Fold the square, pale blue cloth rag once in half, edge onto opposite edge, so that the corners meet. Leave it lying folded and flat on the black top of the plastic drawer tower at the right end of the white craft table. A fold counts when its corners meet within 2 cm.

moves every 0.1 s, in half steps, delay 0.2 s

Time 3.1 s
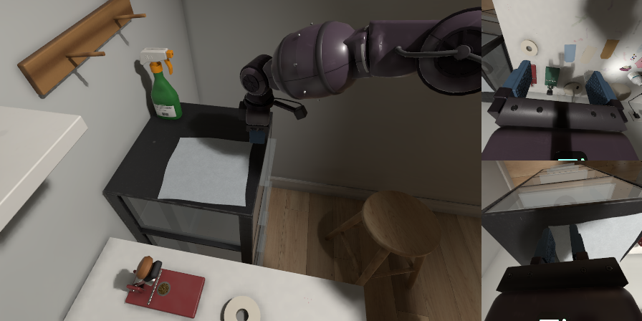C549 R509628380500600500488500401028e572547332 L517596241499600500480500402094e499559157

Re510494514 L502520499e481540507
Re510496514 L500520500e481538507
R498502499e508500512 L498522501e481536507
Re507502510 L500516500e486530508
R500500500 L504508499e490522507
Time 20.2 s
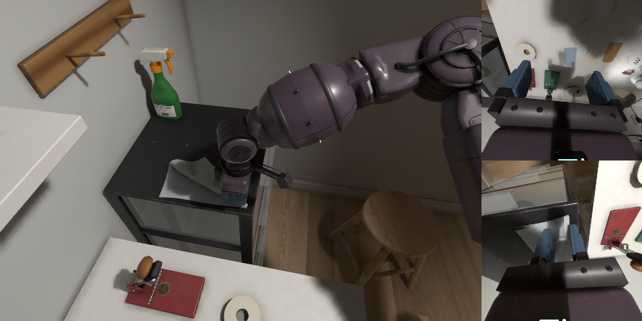C549 R496634339499600500481500402028e577554341 L517605241499600500481500402094e478590171

R453472568507538509500
R451480574507536510500e459506489
R447488577507536510500e457520494
R445498578507536509500e454534499
R449504575505538509500e453534495
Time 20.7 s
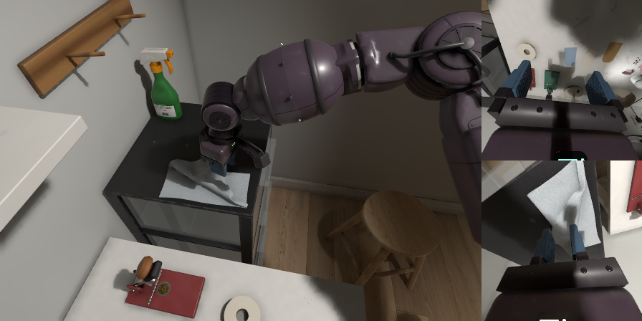C549 R486624354492600506453502412028e570552337 L518604241499600501480500402094e478590171

R457508566507538510500e455532494
R462510555507536510500e459528493
R470516542507536510500e470524496
R481518528507534510500e482518497
R492514515504522507500e494512502
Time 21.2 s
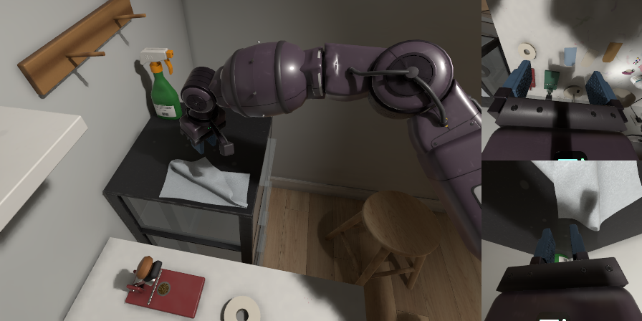C549 R473625372488598515426502432028e558560336 L518604241499600501480500402094e478590171

Re501504502
hold
hold
R498504499
hold
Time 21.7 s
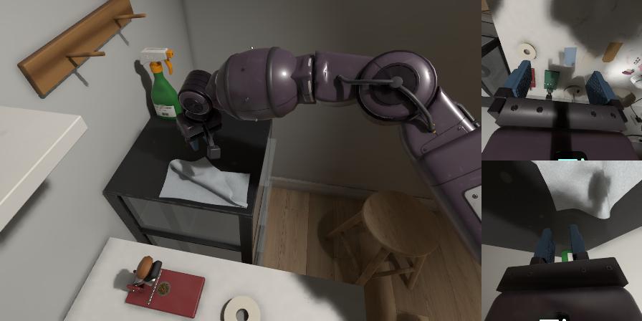C549 R471627376486597520416499445028e556562336 L518604241499600501480500402094e478590171

R501512498500502500500
R503538495499506498500
R501560496
R498558499499504498500
R499540498
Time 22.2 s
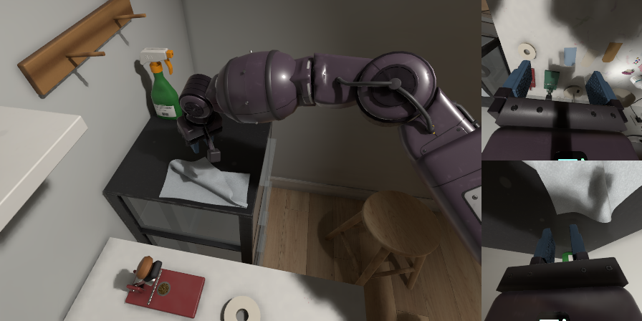C549 R471631375487597520415500447028e555564335 L518604241499600501480500402094e478590171

R501522498
R499514498500500500481
hold
R493502496e499508502
R487502491e494510500
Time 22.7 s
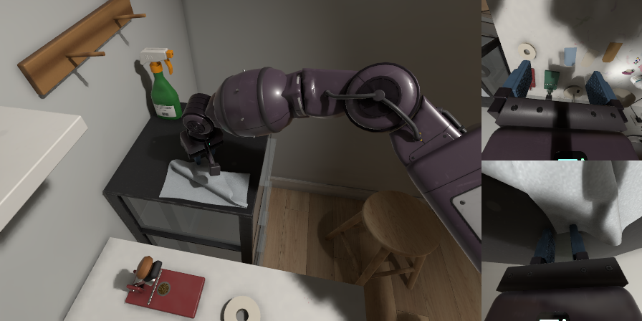C549 R471640375488597520414500448028e552567335 L518604241499600501480500402094e478590171

R485504490502500499493e491510498
R490504495502500499497
R498504499500500500500
R499504502500500500504
R500492500500494500500
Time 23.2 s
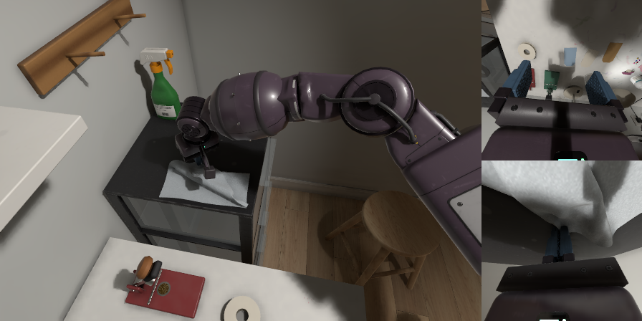C549 R468640373488597521414501448002e551569335 L518605241499600501480500402094e478590171

R497474497500482500500
R495458491501472502500
R495448483501466502500
R496450478500464500500
R494456473500464500500
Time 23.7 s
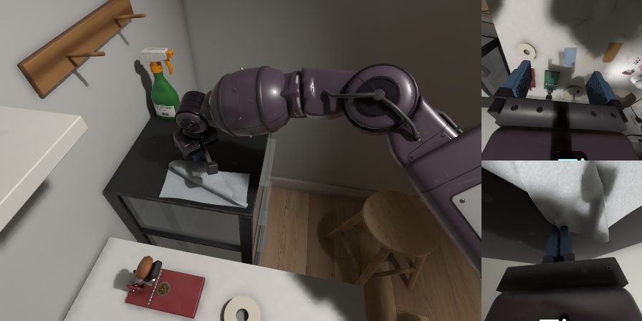C549 R467636372486597519421500439002e553567336 L517605241499600500481500402094e478590171

R491460467500464500500
R487462462500464500500
R482468459502466499500
R477476457500466500500
R475484455500464500500
